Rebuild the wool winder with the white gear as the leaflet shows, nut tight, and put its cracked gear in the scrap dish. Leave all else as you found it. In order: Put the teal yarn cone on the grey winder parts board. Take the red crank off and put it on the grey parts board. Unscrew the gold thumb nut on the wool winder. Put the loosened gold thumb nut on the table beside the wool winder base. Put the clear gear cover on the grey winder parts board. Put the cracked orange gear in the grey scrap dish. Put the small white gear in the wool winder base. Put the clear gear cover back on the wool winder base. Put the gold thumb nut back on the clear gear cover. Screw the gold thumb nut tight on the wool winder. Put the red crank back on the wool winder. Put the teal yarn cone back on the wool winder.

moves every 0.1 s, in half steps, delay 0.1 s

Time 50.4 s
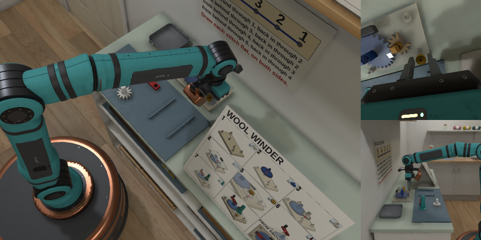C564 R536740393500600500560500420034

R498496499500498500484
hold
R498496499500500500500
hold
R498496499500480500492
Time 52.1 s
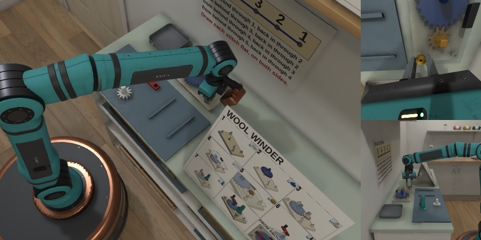C564 R536740393500600500544500590024

R499498498500374500500
R500498498500374500500
R498498498500372500500
R499498498500372500500
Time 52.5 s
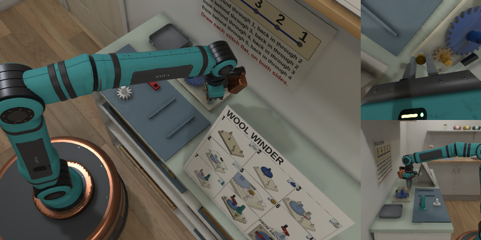C564 R535739393500600500466500594024

R498498499500372500500
R498498499500372500500
R499498499500372500500
R499498498500372500500
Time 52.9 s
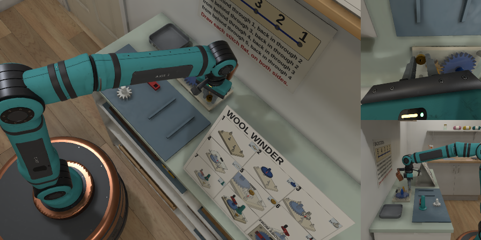C564 R535739393500600500409500541024

R499498498500372500500
R500496498500372500500
R498496500500372500500
R498496499500374500500
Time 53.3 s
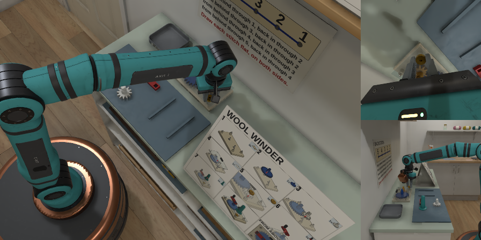C564 R536739393500600500407500462024

R498496499500374500500
R498496499500372500500
R499496498500372500500
R499496498500374500500
